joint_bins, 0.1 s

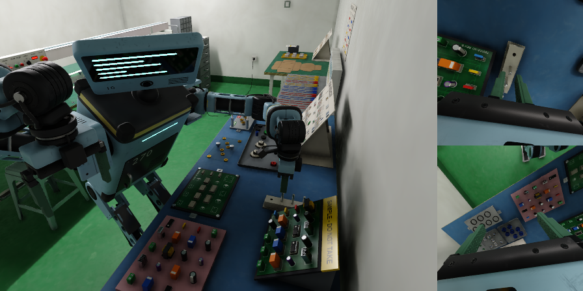R joints 29 123 32 104 130 -105 30, 378 -395 345, 0 0 -100, 0 100 0, 110. L joints 120 25 -79 79 -94 99 -107, 595 139 96, 0 0 -100, -34 94 0, 22. Torso joints 330. Base. Camera 843 -562 682, -51 69 -51, 81 58 -2

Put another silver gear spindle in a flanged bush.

128 128 128 128 128 128 128 255 127 128 128 128 128 127 128 50 128 128 128 128
